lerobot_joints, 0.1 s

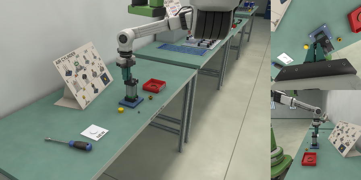R joints 52 82 -107 77 -94 71 33, 849 -103 160, 0 0 -100, -12 -99 0, 9. Torso joints 571. Base. Camera -52 676 684, 65 -61 -45, -68 -73 1
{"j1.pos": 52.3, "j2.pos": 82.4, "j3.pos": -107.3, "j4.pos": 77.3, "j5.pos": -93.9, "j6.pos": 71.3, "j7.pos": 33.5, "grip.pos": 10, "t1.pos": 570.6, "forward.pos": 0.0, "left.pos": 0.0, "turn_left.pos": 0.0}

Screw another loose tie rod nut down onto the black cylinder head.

{"j1.pos": 52.4, "j2.pos": 82.1, "j3.pos": -107.0, "j4.pos": 77.6, "j5.pos": -94.4, "j6.pos": 71.6, "j7.pos": 61.2, "grip.pos": 0, "t1.pos": 570.6, "forward.pos": 0.0, "left.pos": 0.1, "turn_left.pos": 0.0}
